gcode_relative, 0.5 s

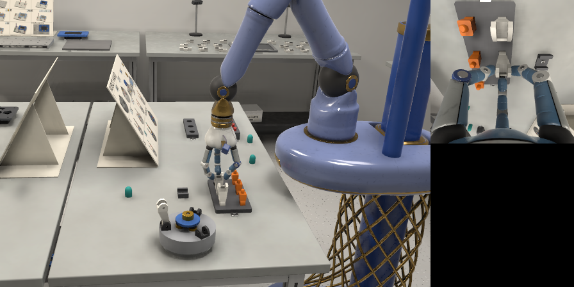R 402 61 887, 0 0 -100, 86 -50 0, 22, tips 0 -21 146, 17 13 146, -12 7 143. Base. Camera 621 1336 1526, -15 -91 -39, -99 14 4

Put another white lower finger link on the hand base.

G91 G1 X0.5 Y3.8 Z35.1 A0.0 B0.0 C3.0 S4.5
M100 (thumb) 0.0 1.7 -0.8
M100 (index) 1.2 -1.5 0.5
